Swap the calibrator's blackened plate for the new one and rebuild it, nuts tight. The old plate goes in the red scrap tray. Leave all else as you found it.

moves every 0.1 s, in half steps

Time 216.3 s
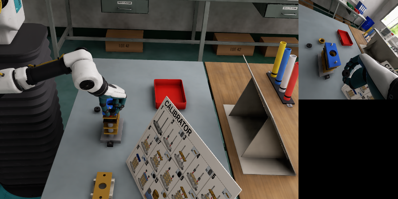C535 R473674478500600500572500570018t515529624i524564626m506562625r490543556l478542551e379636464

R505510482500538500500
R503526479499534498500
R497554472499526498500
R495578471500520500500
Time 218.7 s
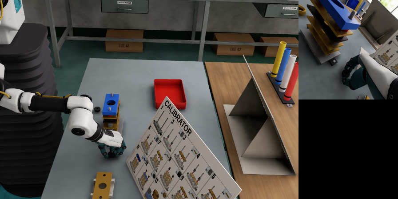C535 R472717468500600500591500541025t516526624i524567626m506565625r490543556l478542551e375655477

Rt500490500i499511500m500513500r500500504l501497503
Rt499494500i500506500m500509500r500499503l501498505
Rm501503500r500498506
Rr500498505l500500502
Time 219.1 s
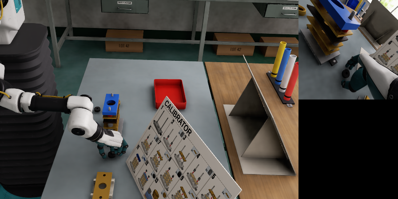C535 R472717468500600500591500541043t515518624i524576626m506576625r490541561l479539555e375655477

Ri500499500r500499505l500501503
Rr500500502
Rr500500502l500500503
hold
hold
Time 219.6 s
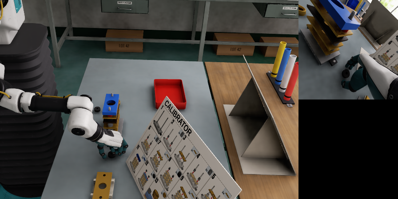C535 R472717468500600500591500541042t515518624i524575626m507576625r490540566l478540559e375655477

R499486503
R501474502
R500454500
R497438499
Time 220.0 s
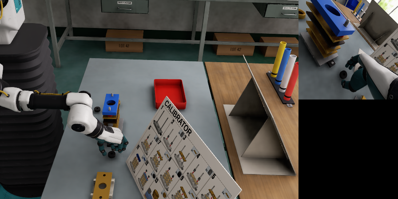C535 R473711468500600500591500541042t515518624i524575626m507576625r490540566l478539559e375653475

R497420499
R496416500
R498438501
hold
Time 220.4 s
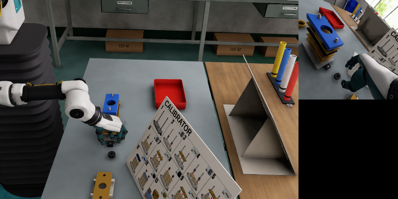C535 R472698467500600500591500541042t515518624i524575626m507576625r490540566l478539559e372645468

hold
hold
hold
hold
R500460509500504500500t500495500i500506500m500505500
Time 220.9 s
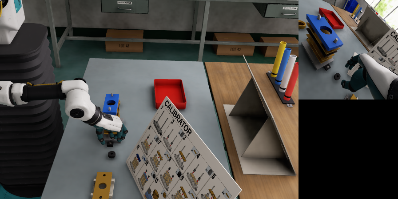C535 R472698467500600500591500541042t515518624i524575626m507576625r490540566l478539559e372645468

R502424517500508500500t500486500i500515500m500514500
R503402523499512498500
R502406530500514500500
R499414543500516500500
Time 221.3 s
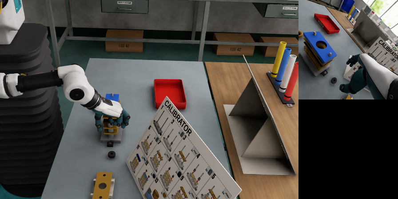C535 R473683471500600500594500535069t515505624i524589626m507589625r490540566l478539559e370635461

R495426558500520500500
R491450576500524500500
R490472588500528500500
R489488595501528502500
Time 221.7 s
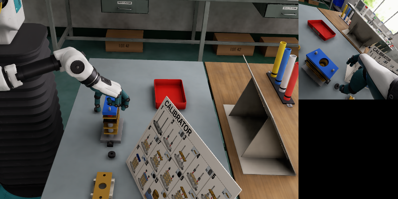C535 R471673484500600500598500520070t515504624i524590626m507589625r490540566l478539559e370636462

R490494592500528500500
R489506586500526500500
R489518577500524500500
R492532551
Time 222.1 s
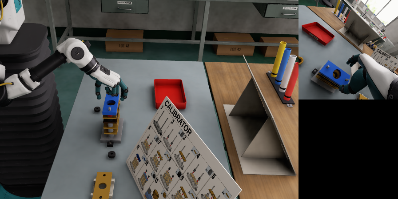C535 R469673500501600501600499502070t515504624i524590626m507589625r490540566l478539559e375661483

R495542527498506501500
R498540505
R498530501
R498520501
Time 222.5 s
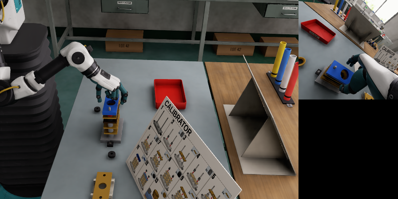C535 R469681503500600500600500499070t515504624i524590626m507589625r490540566l478539559e373668492

R499516503
R499510503
hold
hold
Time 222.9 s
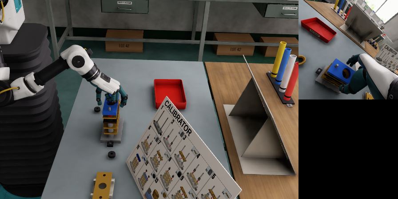C535 R469684503500600500600500499070t515504624i524590626m507589625r490540566l478539559e372668493

hold
Rt500505500i500497500m500495500
hold
Rt500505500i500497500m500495500
Rt500505500i500497500m500495500
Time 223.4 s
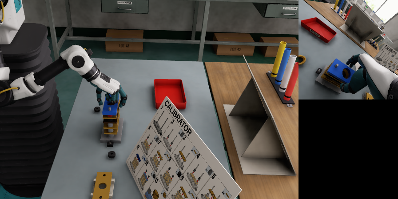C535 R469684503500600500600500499062t515509624i524587626m507585625r490540566l478539559e372668493

Ri500497500m500495500
Rt500504500i500496500m500495500
Rt500504500i500496500m500495500
Rt500504500i500496500m500495500
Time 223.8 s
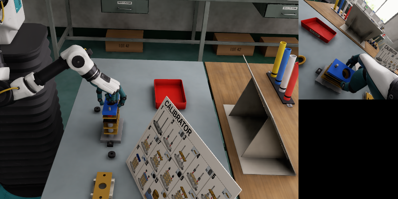C535 R469684503500600500600500499054t515513624i524583626m507580625r490540566l478539559e372668493

Rt500504500i500495500m499500500
Rt500499500i500495500
Ri500494500
Rt500505499i499498499m500496499
Rt501517498i499492499m500491498r500500498l501500498
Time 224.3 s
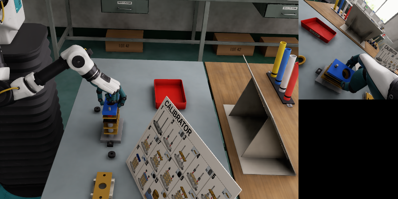C535 R469684503500600500600500499049t515514624i524578625m506578625r490540566l478539559e372668493

Rt502527495i498487498m500487497r500500497
Rt502529493i499485497m500486496l501501497
R499496503t502530493i499484497m500485496r500500497
R499490503t502529493r500500497l500500498
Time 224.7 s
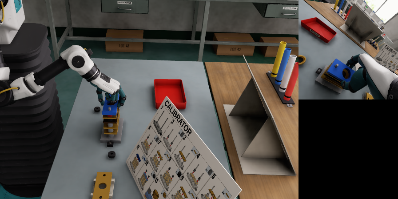C535 R469684503500600500600500499046t515516624i524577625m506577625r490540562l479540556e372668493

R497484504r500500497l500500498
R497480504r500500497l500500498
R498480501
R498478501r500501497l500501498
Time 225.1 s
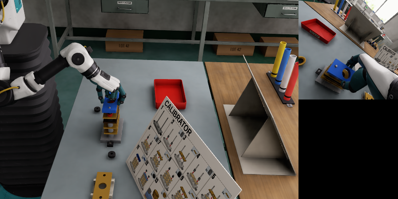C535 R469681503500600500600500499046t515516624i524577625m506577625r490540559l479540554e373668492

R498478501
R499478503
R499478503r500501498l500501498
R500478504
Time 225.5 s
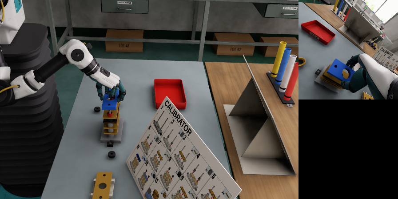C535 R469677503500600500600500499046t515516624i524577625m506577625r490541557l478542551e374666491

R499478503
R499476503r499502499
R499478503
R497484504
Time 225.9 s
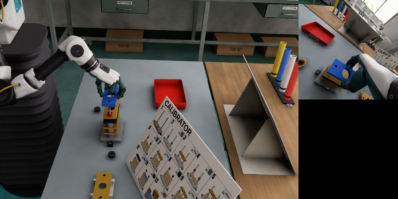C535 R469674503500600500600500499046t515516624i524577625m506577625r490543556l478542551e376665490

R497492504
hold
hold
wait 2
R502498504
